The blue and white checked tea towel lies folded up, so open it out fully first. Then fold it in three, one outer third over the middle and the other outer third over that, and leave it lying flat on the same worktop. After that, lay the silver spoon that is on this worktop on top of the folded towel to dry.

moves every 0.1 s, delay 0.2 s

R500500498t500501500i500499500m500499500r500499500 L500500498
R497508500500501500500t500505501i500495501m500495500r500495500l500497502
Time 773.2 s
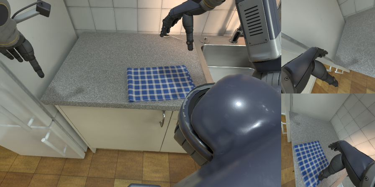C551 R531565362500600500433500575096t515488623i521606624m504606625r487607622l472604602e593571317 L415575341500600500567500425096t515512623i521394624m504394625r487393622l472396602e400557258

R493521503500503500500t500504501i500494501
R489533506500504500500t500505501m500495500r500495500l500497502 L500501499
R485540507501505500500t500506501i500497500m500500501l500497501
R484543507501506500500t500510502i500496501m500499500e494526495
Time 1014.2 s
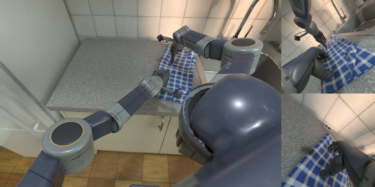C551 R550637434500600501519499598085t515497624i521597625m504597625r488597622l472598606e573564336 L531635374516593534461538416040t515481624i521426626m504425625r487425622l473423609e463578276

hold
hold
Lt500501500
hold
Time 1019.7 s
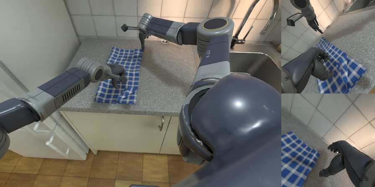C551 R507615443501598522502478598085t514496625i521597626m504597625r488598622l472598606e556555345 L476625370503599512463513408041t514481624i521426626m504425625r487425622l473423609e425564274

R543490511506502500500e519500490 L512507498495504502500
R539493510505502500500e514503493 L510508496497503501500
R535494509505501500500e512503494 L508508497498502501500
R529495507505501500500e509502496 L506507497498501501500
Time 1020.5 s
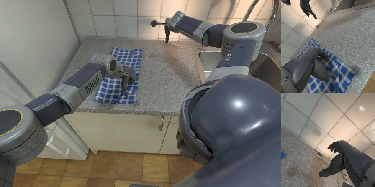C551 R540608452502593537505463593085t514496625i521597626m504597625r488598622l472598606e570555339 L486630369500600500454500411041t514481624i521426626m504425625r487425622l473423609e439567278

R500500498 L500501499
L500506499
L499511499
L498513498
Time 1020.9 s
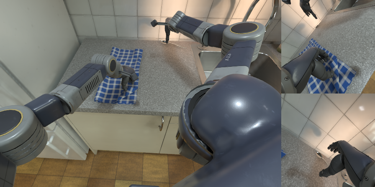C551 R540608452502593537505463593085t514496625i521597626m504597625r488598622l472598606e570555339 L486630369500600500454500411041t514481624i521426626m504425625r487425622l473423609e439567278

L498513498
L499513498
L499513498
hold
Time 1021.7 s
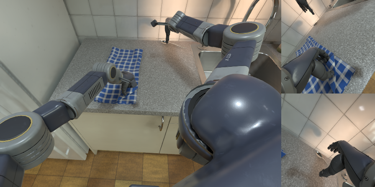C551 R540608452502593537505463593085t514496625i521597626m504597625r488598622l472598606e570555339 L485639369500600500454500411041t514481624i521426626m504425625r487425622l473423609e441572277

Lt501495500i500506500r500506500
Li500506499m500504500r500506500l500505500
Lt500496500i500506499m500504500r500506500l500505500
Lt500496500i500506500m500504500r500506500l500505500
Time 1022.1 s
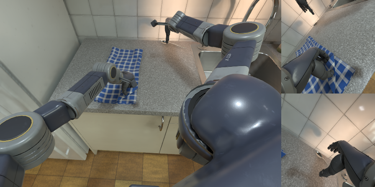C551 R540608452502593537505463593085t514496625i521597626m504597625r488598622l472598606e570555339 L485639369500600500454500411033t515478624i521430626m504429625r487430622l473427609e441572277

Lt500496500i500504500m500504500r500506500l500505500
Lt500496500i500504500m500504500r500506500l500505500
Lt500495500i500505500m500504500r500506500l500505500
Lt500495500m500504500r500506500l500505500
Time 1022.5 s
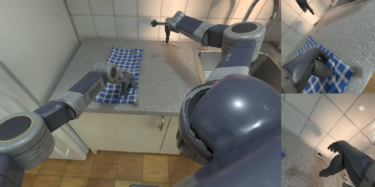C551 R540608452502593537505463593085t514496625i521597626m504597625r488598622l472598606e570555339 L485639369500600500454500411024t515474624i521436625m504433625r487437622l473433609e441572277

Lt500495500i500504500m500504500r500506499l500505500
Lt500495500i500505500m500504500r500506499l500505500
Lt500495500i500505500m500504500r500506500l500505500
Lt500495500i500505500m499504500r500505500l500505500
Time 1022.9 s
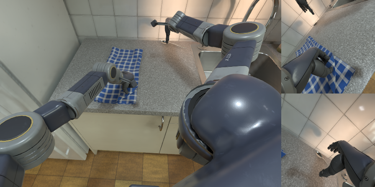C551 R540608452502593537505463593085t514496625i521597626m504597625r488598622l472598606e570555339 L485639369500600500454500411013t515468624i521441625m504438625r487444622l472439609e441572277

Lt500495500i500506500m499504500r500505500l500505500
Lt500495500i500506500m500504500r500505500l500505500
Lt500494500i500507499m500505500l500505500
Lt500493500m500505500l500505500
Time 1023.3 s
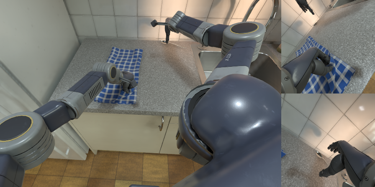C551 R540608452502593537505463593085t514496625i521597626m504597625r488598622l472598606e570555339 L485639369500600500454500411003t515463625i521446626m504443625r487450622l472446609e441572277

Lt500492499i500505498m500505500
Lt500496499i500503499m500505500
Lm500506499
Lt500489496i499506498m501503498
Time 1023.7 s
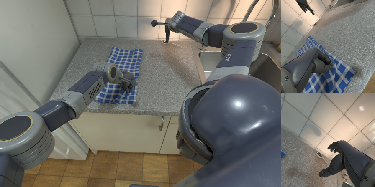C551 R540608452502593537505463593085t514496625i521597626m504597625r488598622l472598606e570555339 L485638370500600500454500411000t515461626i522448626m504447626r487453622l472451609e441572277

Lt502475490i498513495m501506496
Lt504463482i497519491m501509494
Lt504461480i497522490m501511494
hold
Li496521490
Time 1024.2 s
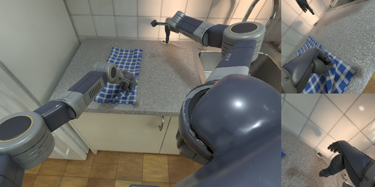C551 R540608452502593537505463593085t514496625i521597626m504597625r488598622l472598606e570555339 L485638369500600500454500411000t515460625i522448626m504448626r487453622l472451609e441572277

Lt504463481i496521490
hold
hold
hold
L501495497502495500500
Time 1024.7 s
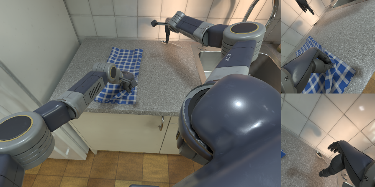C551 R540608452502593537505463593085t514496625i521597626m504597625r488598622l472598606e570555339 L485638369500600500454500411000t516457625i522448626m504447626r487453622l472451609e441572277

L501489494505490501500e482480499
L501485493506488501500
L501487492505488500500
L501492495503492500500
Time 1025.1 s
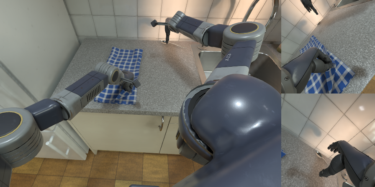C551 R540608452502593537505463593085t514496625i521597626m504597625r488598622l472598606e570555338 L485636368498600505462504407000t516456625i523447626m504448626r487453622l472451609e437569277

hold
hold
hold
hold
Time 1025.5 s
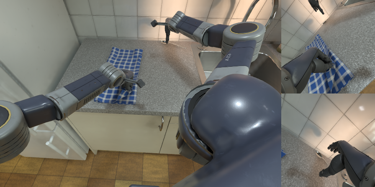C551 R540608452502593537505463593085t514496625i521597626m504597625r488598622l472598606e570555339 L485633367498600508471507405000t516456625i523447626m505449625r487453622l472451609e434562277

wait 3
L502499496503493501500
L504498493506487501500
L505497492508485501500e509481502
L505497493507484501500e513485502
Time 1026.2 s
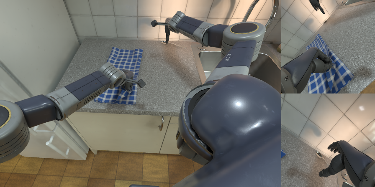C551 R540608452502593537505463593085t514496625i521597626m504597625r488598622l472598606e570555339 L486633367497600509475508403000t516456625i523447626m505449625r487453622l472451609e435561277

L505497493507484501500e515492503
L504498493507484501500e516496503
L505499493507484501500e518500503
L506499494508484501500e520504503
